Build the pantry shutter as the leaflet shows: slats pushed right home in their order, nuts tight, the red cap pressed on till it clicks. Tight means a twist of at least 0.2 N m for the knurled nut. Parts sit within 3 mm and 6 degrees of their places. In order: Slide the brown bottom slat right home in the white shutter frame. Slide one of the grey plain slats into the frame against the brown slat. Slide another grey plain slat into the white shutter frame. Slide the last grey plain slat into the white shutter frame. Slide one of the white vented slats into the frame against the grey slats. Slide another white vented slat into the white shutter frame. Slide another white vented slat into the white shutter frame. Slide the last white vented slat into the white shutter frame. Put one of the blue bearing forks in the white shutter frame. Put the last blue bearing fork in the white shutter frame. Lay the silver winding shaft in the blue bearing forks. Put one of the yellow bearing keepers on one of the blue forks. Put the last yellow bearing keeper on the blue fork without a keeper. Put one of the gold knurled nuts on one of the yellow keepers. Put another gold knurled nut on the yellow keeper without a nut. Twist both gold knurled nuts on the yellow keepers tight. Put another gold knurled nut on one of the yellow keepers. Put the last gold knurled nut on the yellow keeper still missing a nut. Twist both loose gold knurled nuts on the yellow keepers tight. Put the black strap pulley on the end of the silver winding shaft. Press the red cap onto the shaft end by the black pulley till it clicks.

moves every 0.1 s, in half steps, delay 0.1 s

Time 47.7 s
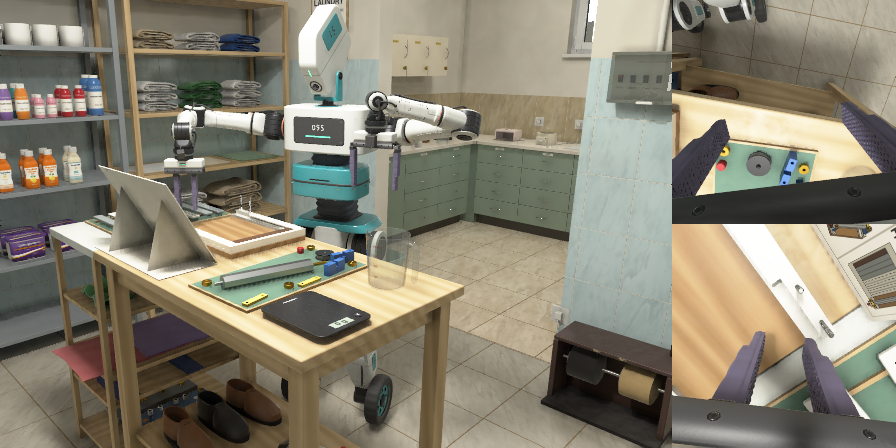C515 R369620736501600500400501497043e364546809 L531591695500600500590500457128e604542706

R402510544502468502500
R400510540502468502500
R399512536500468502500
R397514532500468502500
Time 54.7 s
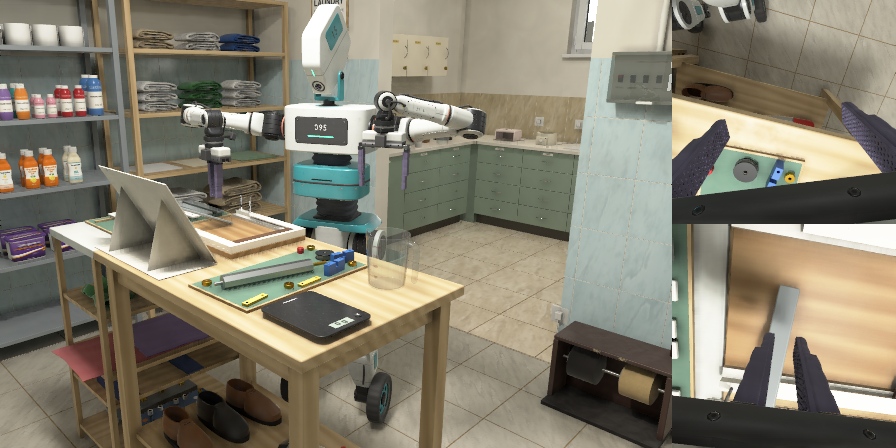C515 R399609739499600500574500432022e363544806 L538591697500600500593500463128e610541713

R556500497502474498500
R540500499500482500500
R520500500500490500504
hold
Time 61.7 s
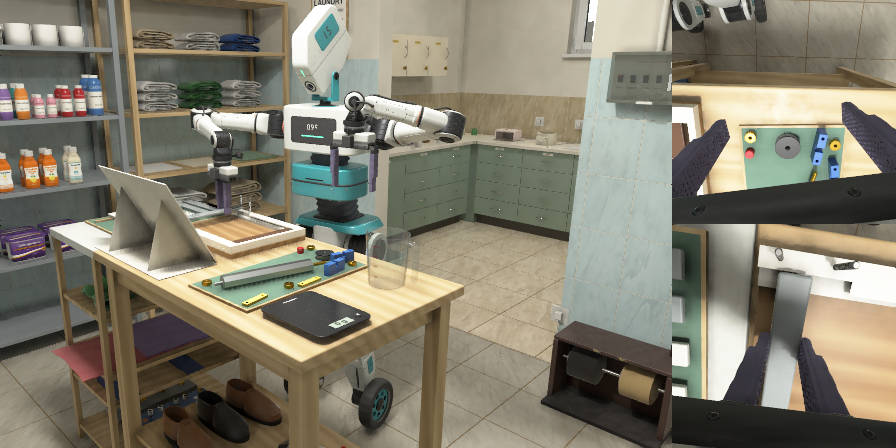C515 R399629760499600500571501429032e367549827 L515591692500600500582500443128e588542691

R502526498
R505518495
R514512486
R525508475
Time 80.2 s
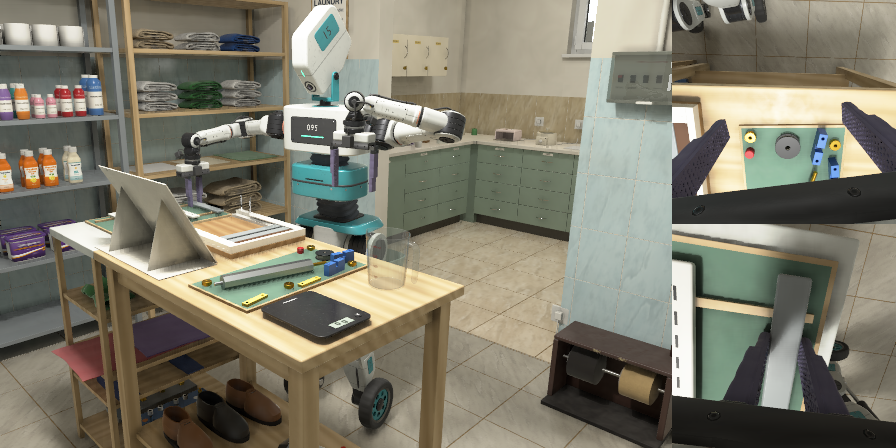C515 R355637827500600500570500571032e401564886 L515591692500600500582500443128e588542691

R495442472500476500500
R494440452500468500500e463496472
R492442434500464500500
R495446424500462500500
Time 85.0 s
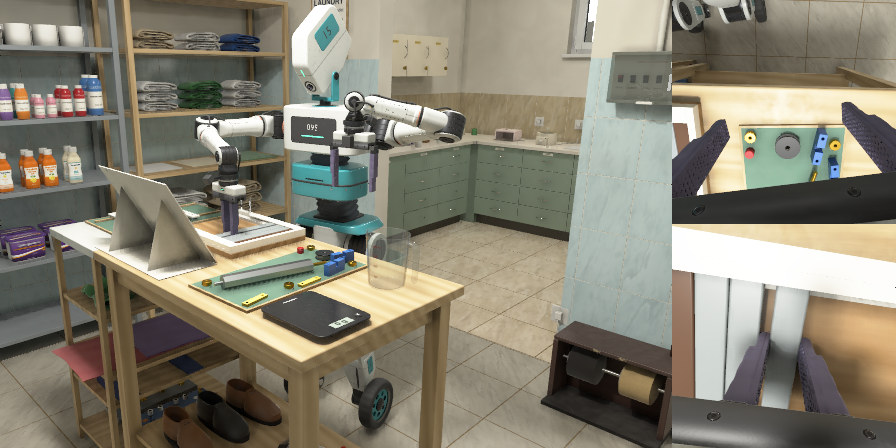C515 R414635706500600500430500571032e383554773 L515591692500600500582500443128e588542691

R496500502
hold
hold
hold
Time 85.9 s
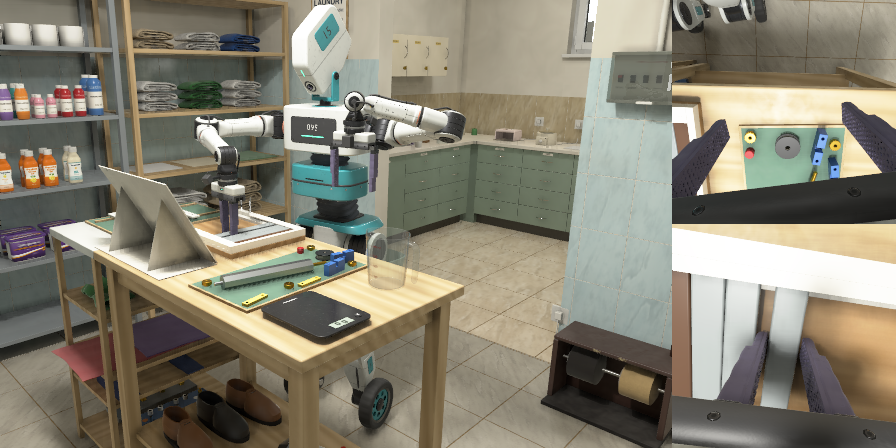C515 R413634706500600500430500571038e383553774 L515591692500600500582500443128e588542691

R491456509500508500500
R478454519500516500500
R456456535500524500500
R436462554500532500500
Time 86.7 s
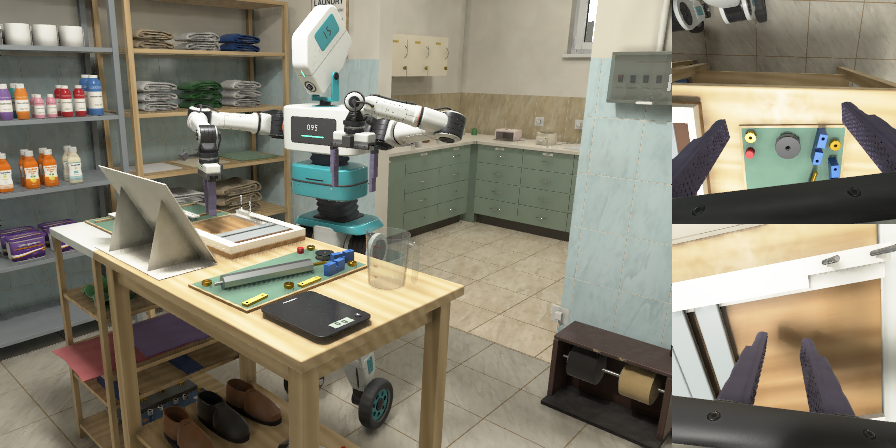C515 R393620723500600499459501591038e372546793 L515591692500600500582500443128e588542691

R414496571500536500500
R414498571502536500495e487496576
R414502571502538500500
R414504571500538500500
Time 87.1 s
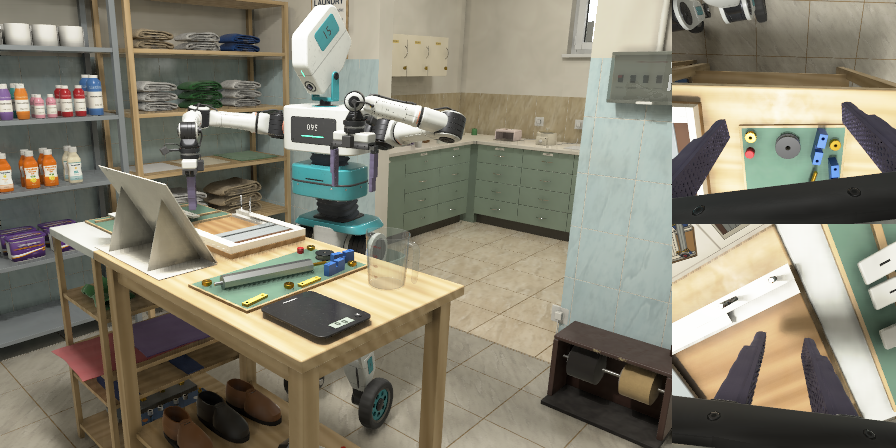C515 R374619739500600499486501599041e368546812 L515591692500600500582500443128e588542691

R414508573502536500505
R414508571502536500500
R416510570500536502500
R416512570500536502500
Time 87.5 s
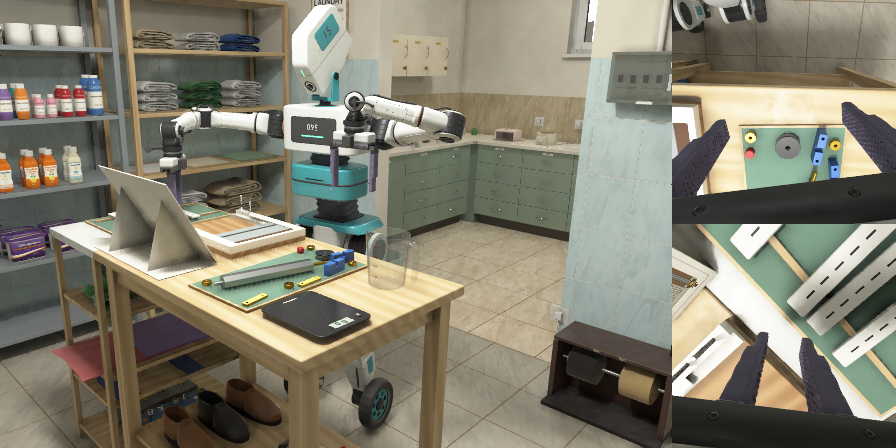C515 R355621754501600499514501599036e367548827 L515591692500600500582500443128e588542691

R414514571502536500500
R414516571502538500500
R416516570500538502500
R418518570500536502500e505504522
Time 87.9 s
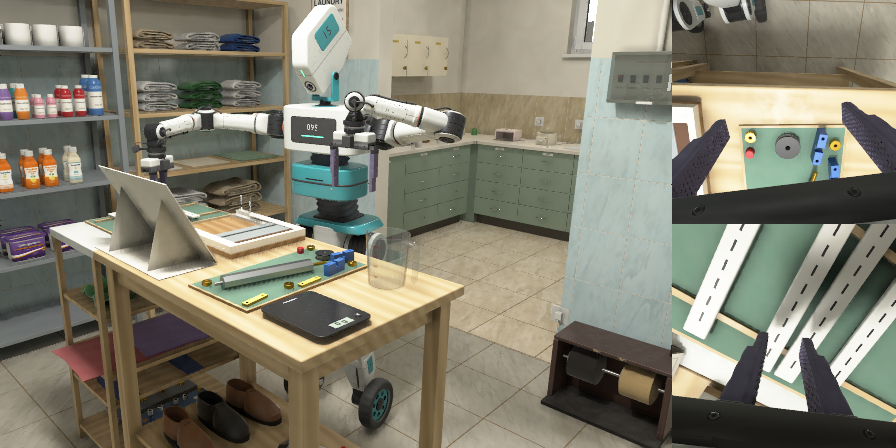C515 R336624770501600500542500591036e368551837 L515591691500600500582500443128e588542691

R421518564500534502500e504502514
R428516557500530502500e500502504
R445516547500524502500
R460510533500518502500
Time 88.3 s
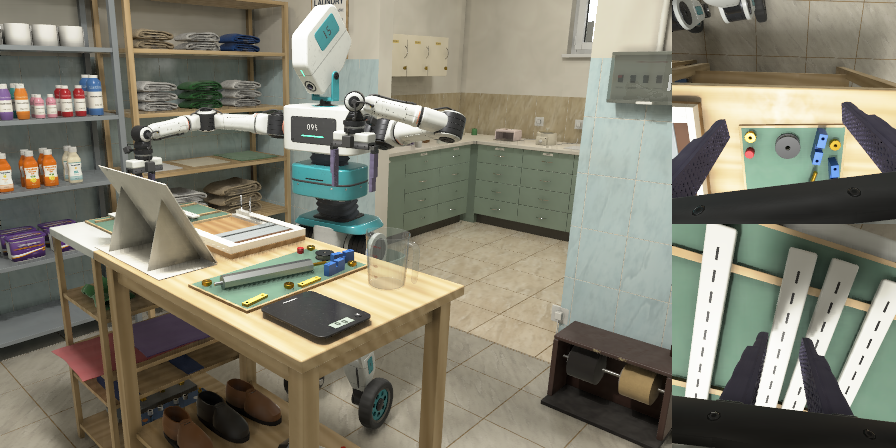C515 R319628785500600499564500577036e369552840 L515591692500600500582500443128e588542691

R478504517
hold
hold
hold
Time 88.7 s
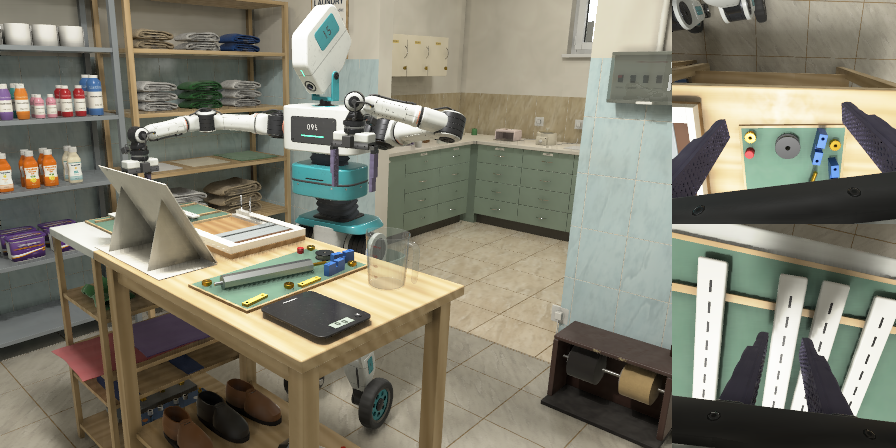C515 R316629787500600500567501574036e369552840 L515591692500600500582500443128e588542691

R500500500500500500474
hold
hold
hold
hold
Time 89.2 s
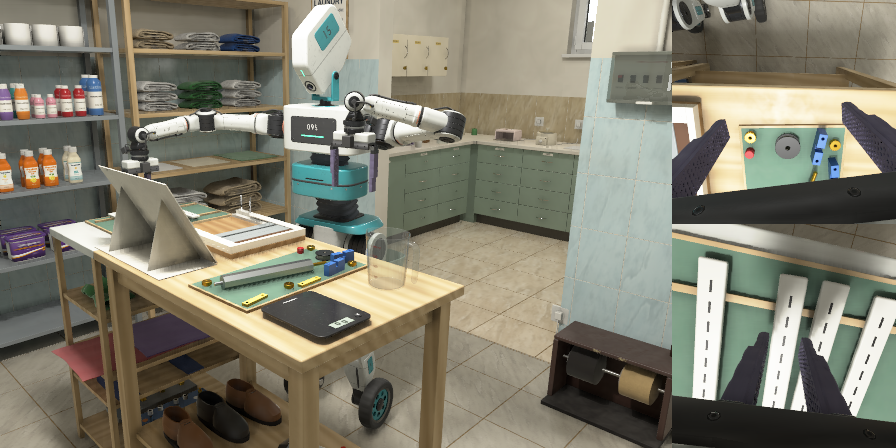C515 R316629787500600500567501574024e369552840 L515591692500600500582500443128e588542691

hold
R500502500
R502512500
R502524500
R500528500
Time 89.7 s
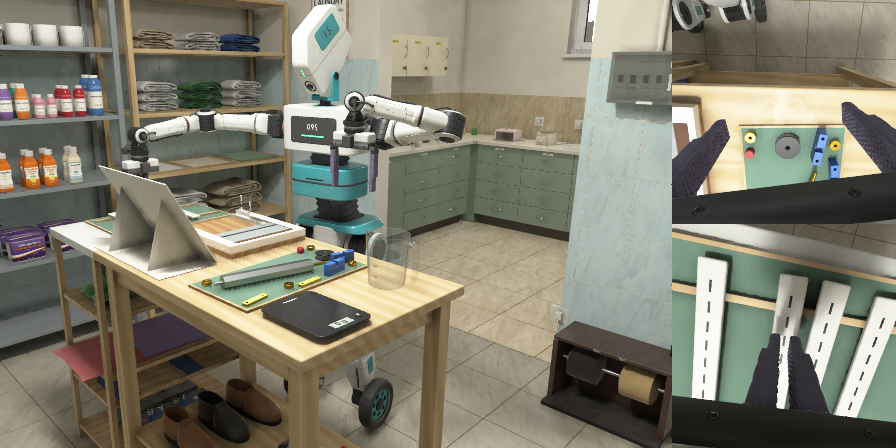C515 R316630787500600500567501575010e369553840 L515591692500600500582500443128e588542691

R500526500500502500500
R500520500
R498514500
R498508498
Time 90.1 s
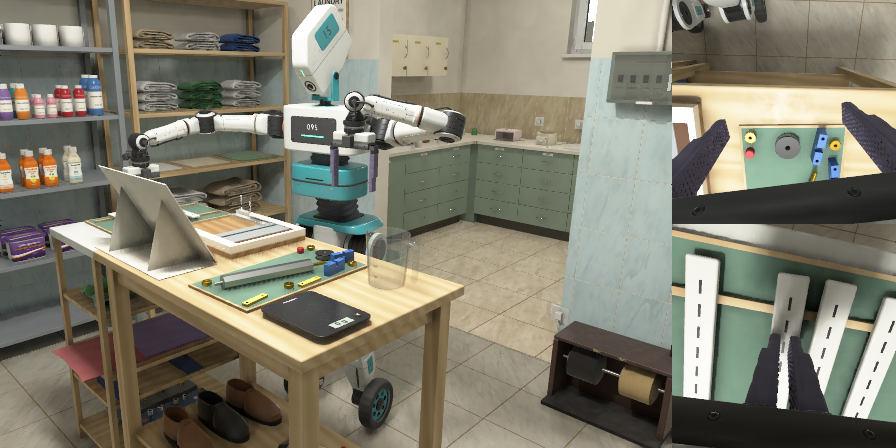C515 R316635787500600500567500574010e368554839 L515591692500600500582500443128e588542691

R493506495
R491506493
R493506495
R496502496
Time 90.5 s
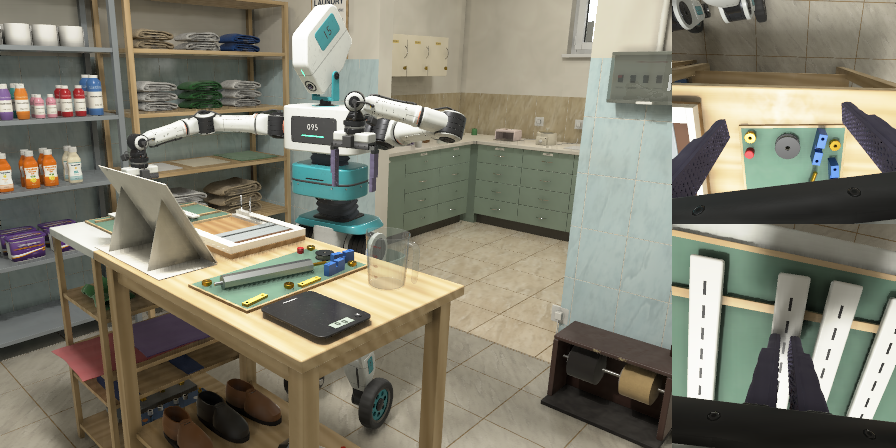C515 R315635786500600500567500574010e368554837 L515591692500600500582500443128e588542691

R498496498500500500533
R498484498
R500472500
R502478500
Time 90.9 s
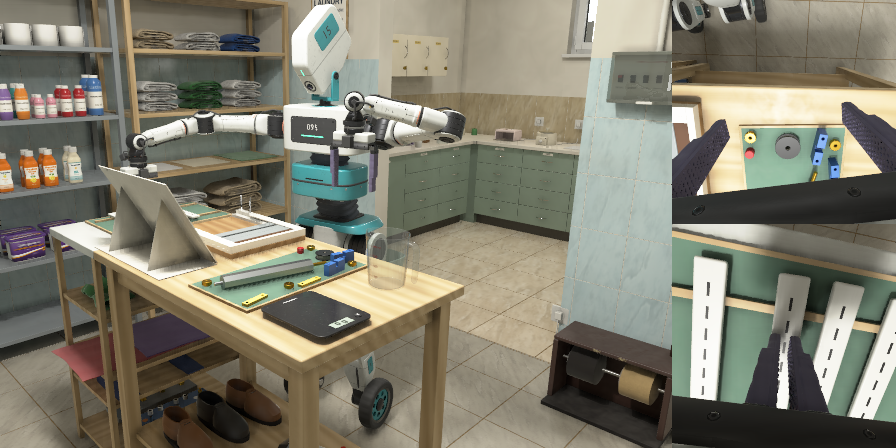C515 R314633785500600500567500574027e368553837 L515591692500600500582500443128e588542691

hold
R498500500
hold
hold
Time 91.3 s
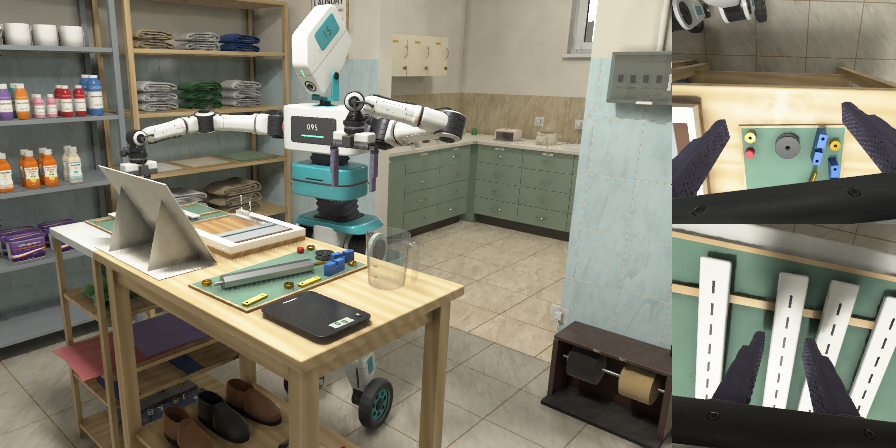C515 R315631785500600500567500574043e368553837 L515591692500600500582500443128e588542691

hold
R500514502500498500500
R500528502
R500534502
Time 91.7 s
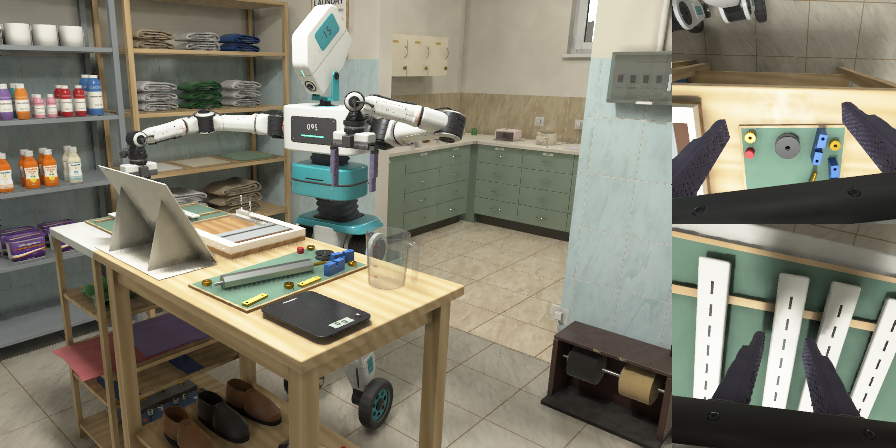C515 R315633785500600500567500574043e368553837 L515591692500600500582500443128e588542691

R500532500
R502520500
hold
R500500500
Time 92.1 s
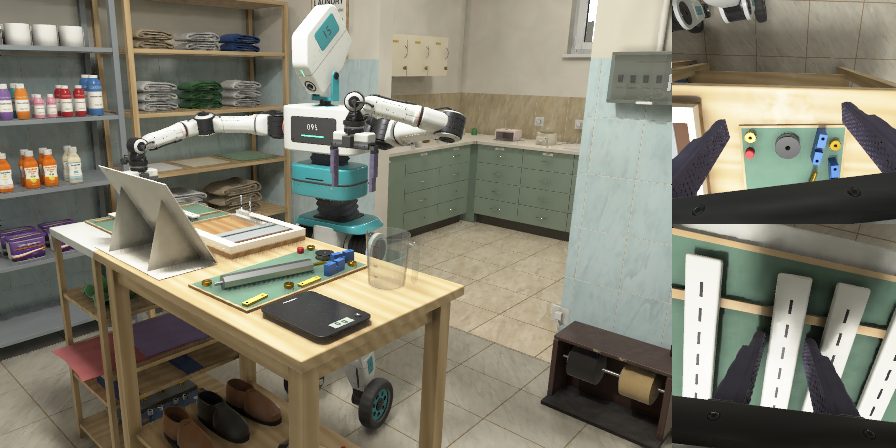C515 R315639785500600500567500574043e368555836 L515591692500600500582500443128e588542691

R500500500500500500481
hold
R500500500
hold
hold
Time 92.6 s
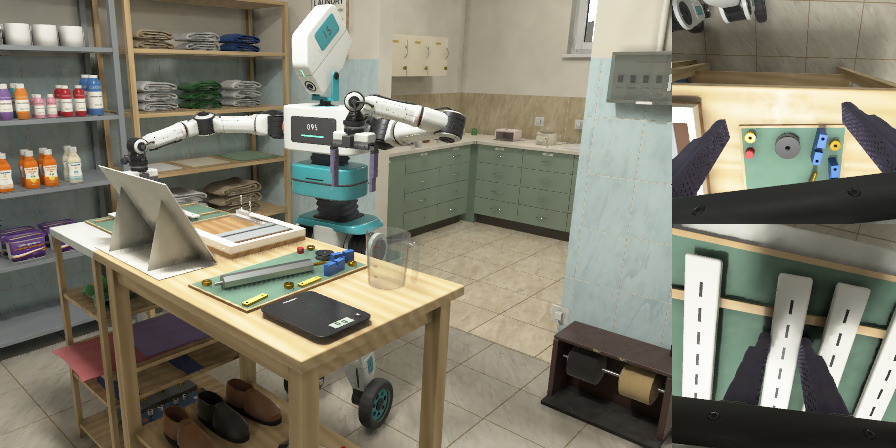C515 R315639786500600500567500574032e368555836 L515591692500600500582500443128e588542691

hold
hold
R500500500500500500490
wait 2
R500486500
R500474500
R504470500500496500500
R512472499500490500500
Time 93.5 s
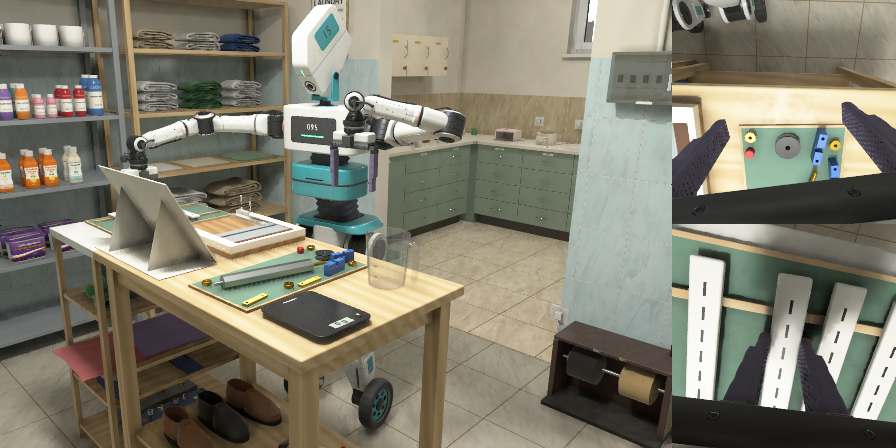C515 R315636785500600500567500574032e368554837 L515591692500600500582500443128e588542691

R526466497500482500500
R544458495500474500500
R559452487500468500500
R569452484500464498500
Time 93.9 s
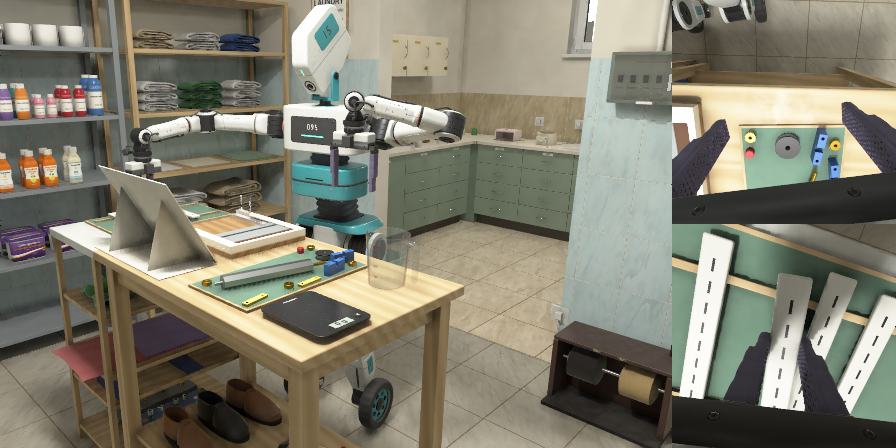C515 R320628785499600500556501583032e369553842 L515591692500600500582500443128e588542691

R572454479500462498500
R573456473500462498500
R575460469502462498500
R574462465502462498500e499484492
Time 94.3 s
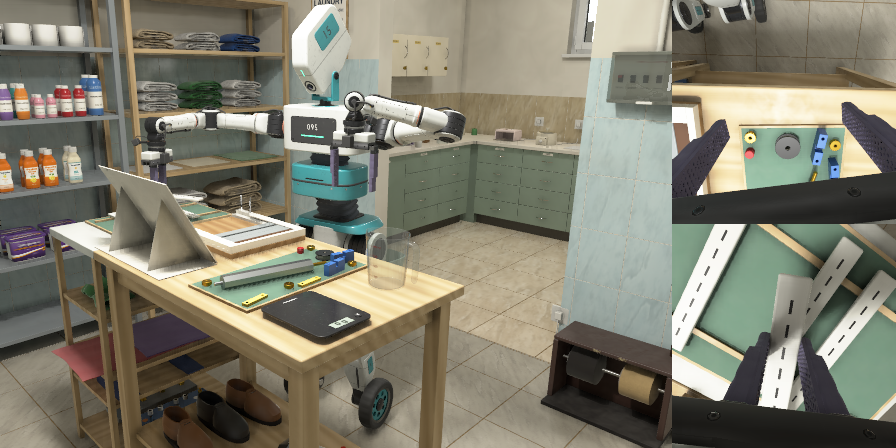C515 R338617779499600499528501596032e371551847 L515591692500600500582500443128e588542691

R576468459500462498500
R573472455500460498500
R573478451500460498500
R568482446500462498500
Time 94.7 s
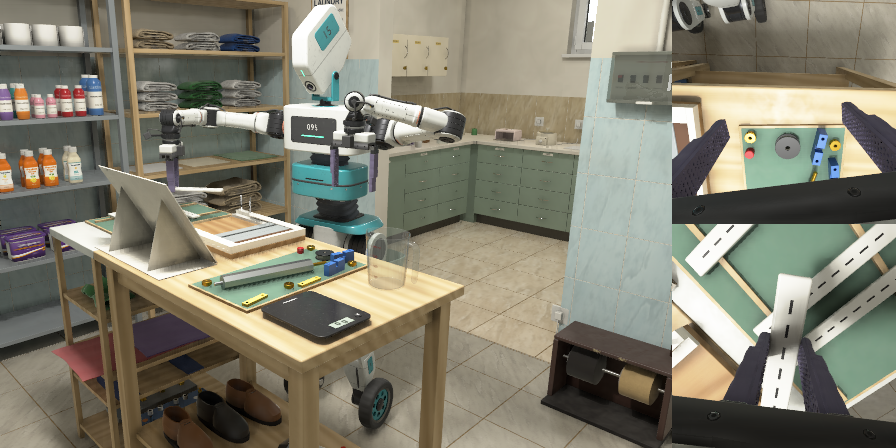C515 R352611772499600500502500600032e370549845 L515591692500600500582500443128e588542691

R566492442500462498500
R565500438500462498500
R561510434500462498500e491488441
R555520433500462498500e494486432
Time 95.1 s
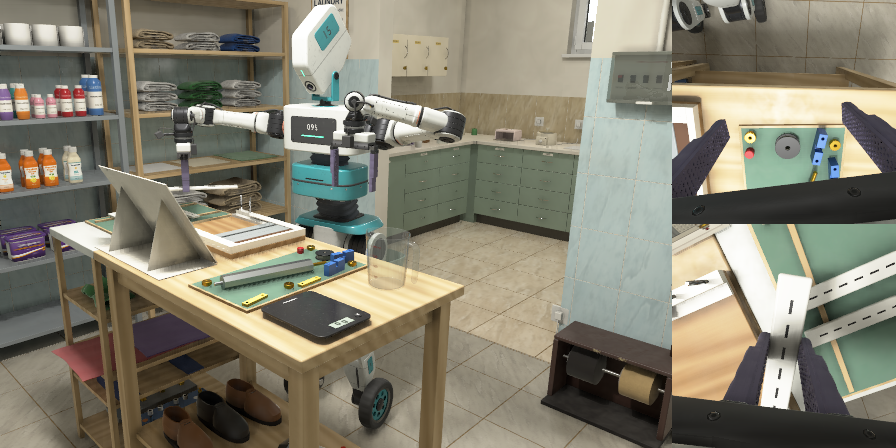C515 R367609759500600500473500596032e368546834 L515591692500600500582500443128e588542691

R545536436500462500500
R537550441498462500500
R527562457498466498500
R515564470498468500500
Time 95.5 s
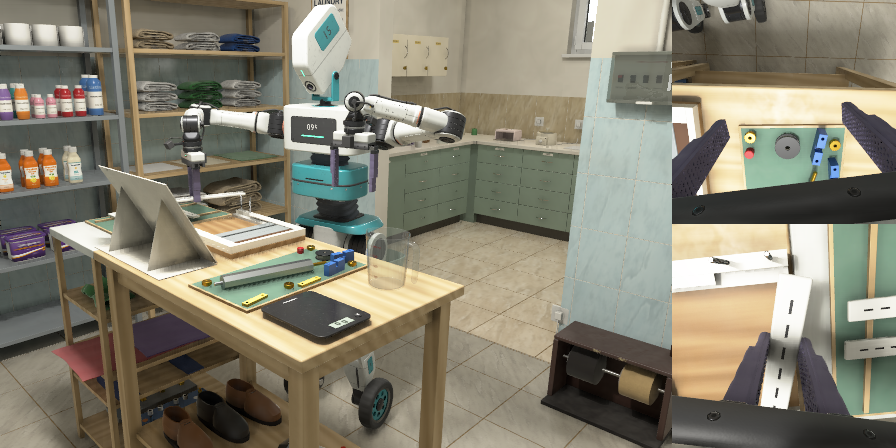C515 R377616745500600500446500584032e367546820 L515591691500600500582500443128e588542691

R506556485498474500500
R503542494498482500500
R502522498
R500506500500498500500
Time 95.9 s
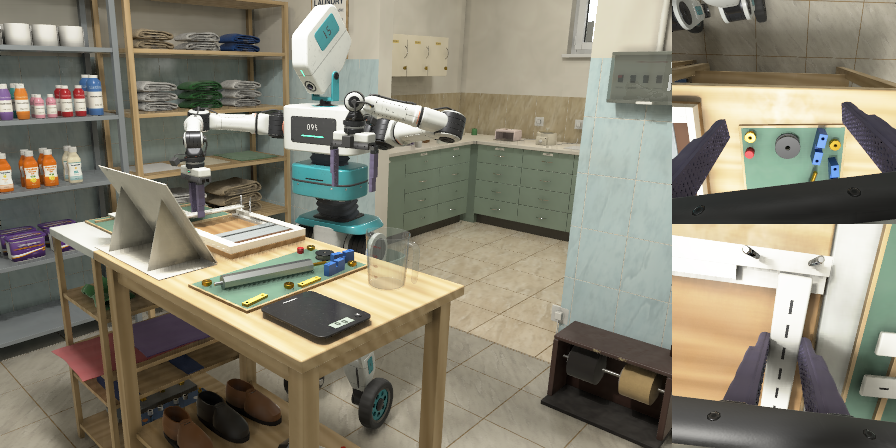C515 R379628741500600500431501572032e367550815 L515591692500600500582500443128e588542691

hold
hold
R500512500
R500526498
R502528498
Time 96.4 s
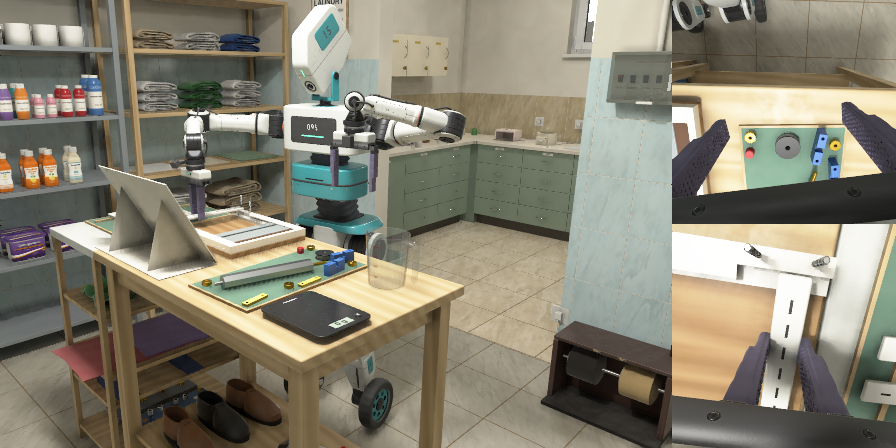C515 R379631741500600500430500571032e367551814 L515591692500600500582500443128e588542691

R504520496
R514512486
R525508475
R536502462
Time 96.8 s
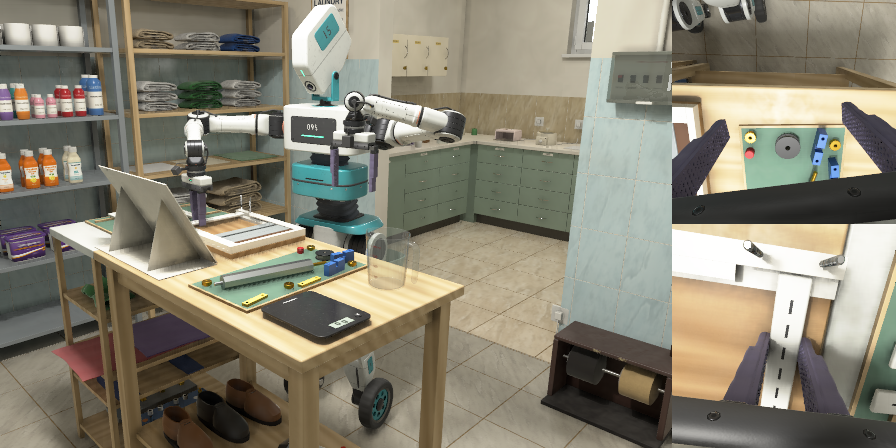C515 R381635740500600500430501572032e367553812 L515591692500600500582500443128e588542691

R545500454
R554500445e516492434
R563500436e523496421
R567500432e529504418
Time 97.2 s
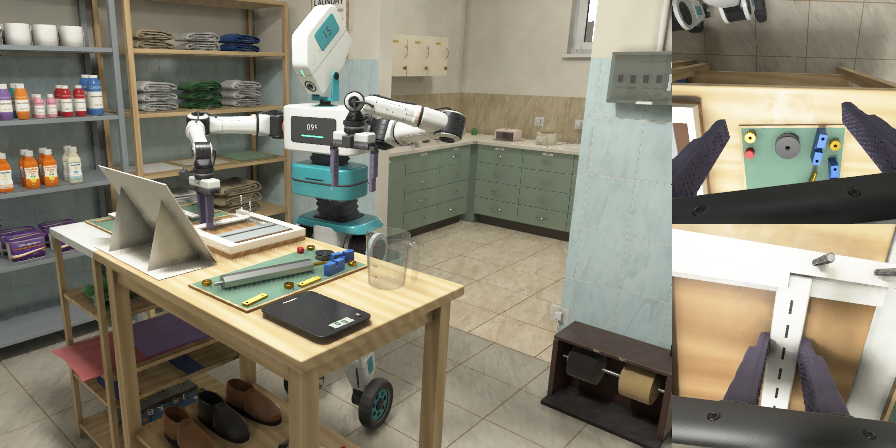C515 R390635730500600500430500572032e369552800 L515591692500600500582500443128e588542691

R567500432e533504422
R556500443
R542500459
R527500473
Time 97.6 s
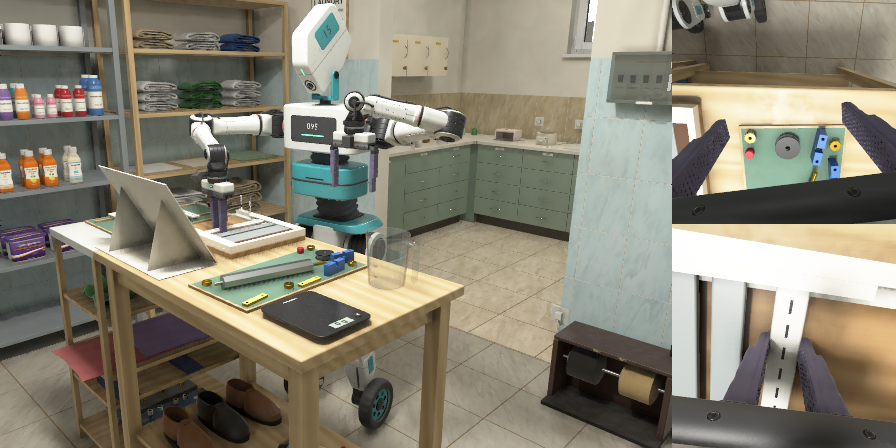C515 R404635716500600500430500571032e376553784 L515591692500600500582500443128e588541691

R516500482
R505500493
R498500502500500500514
R496500504500500500506
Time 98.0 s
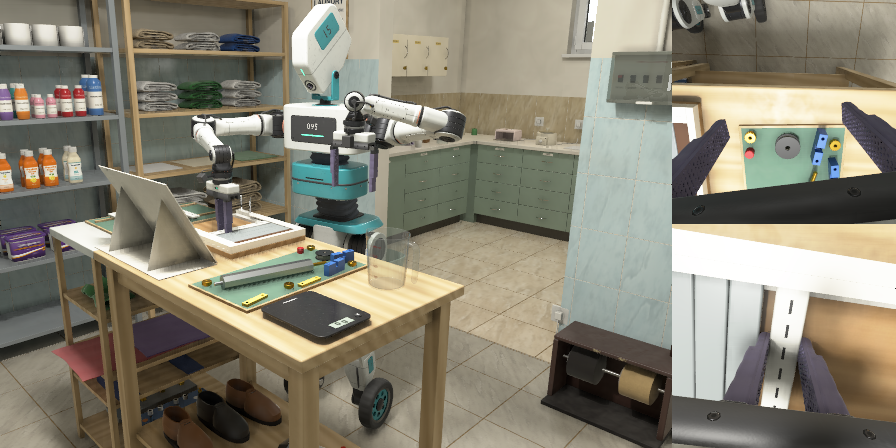C515 R408635712500600500430500571032e379553779 L515591692500600500582500443128e588541691

hold
R498500500
hold
hold
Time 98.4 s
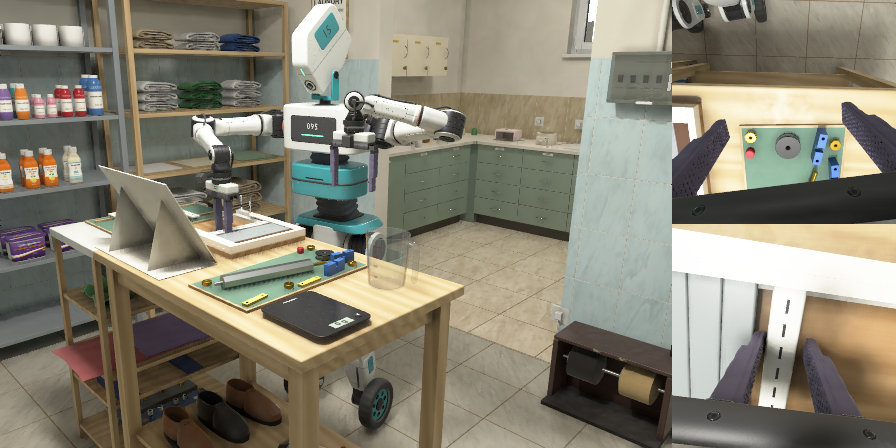C515 R407635712500600500430500572038e378553780 L515591692500600500582500443128e588541691

hold
hold
R500484500
R500468502500498500500
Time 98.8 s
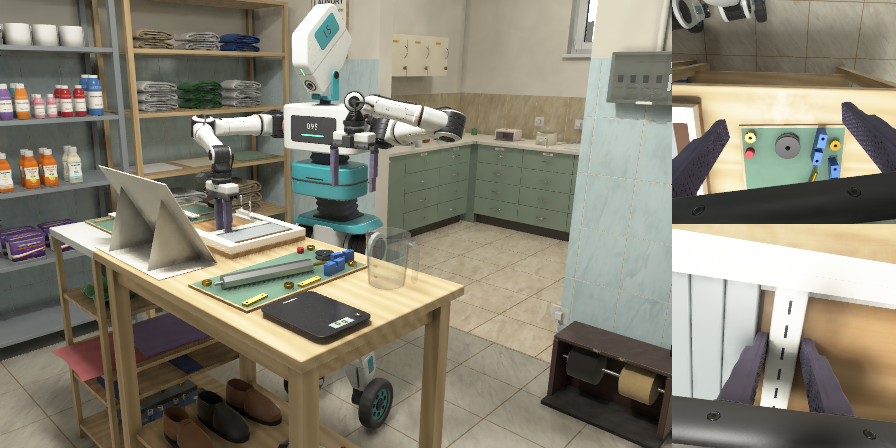C515 R408634712500600500430500571038e378553780 L515591692500600500582500443128e588541691

R493454511500488500500
R486450522500476500500
R474454537500468500500
R464464553500464500505
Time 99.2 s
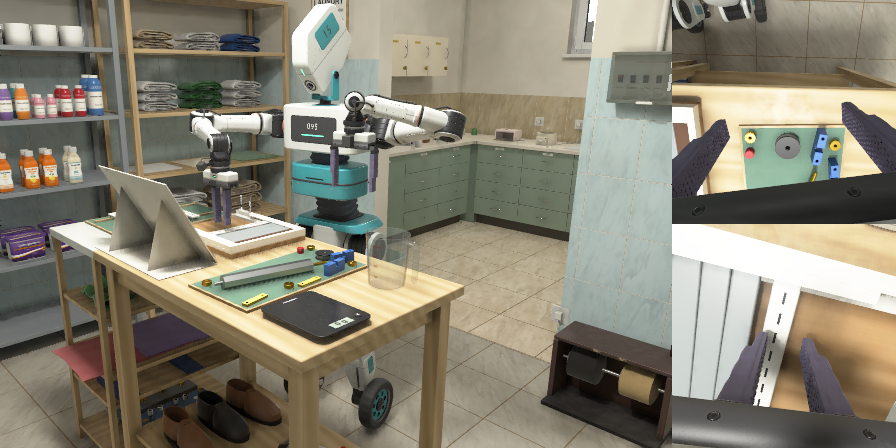C515 R405624717500600500420500559038e375548786 L515591691500600500582500443128e588541691

R457474559500462500500
R455482564500462500500
R455488566502462500500
R455494566502464500500
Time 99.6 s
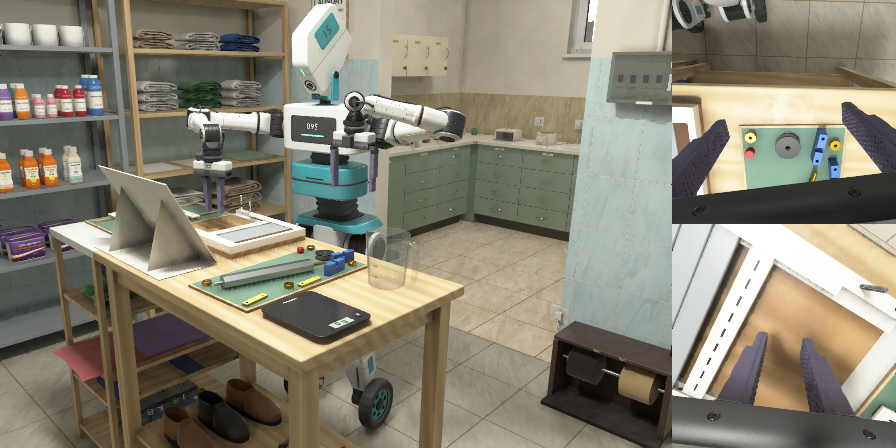C515 R396620729500600499407501537043e371547798 L515591692500600500582500443128e588541691

R455498566502464500500
R455500566502462500500
R455502566500462500500
R455504566500462500500e498502571
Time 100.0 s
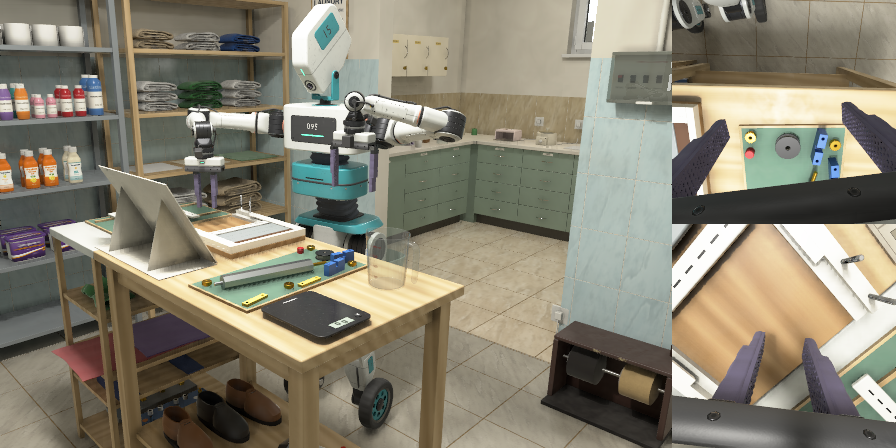C515 R386619743501600500400501510043e367548814 L515591692500600500582500443128e588541691

R455506566502462500500e502500568
R455508564502462500500
R453510566502462502500
R455512566500462502500
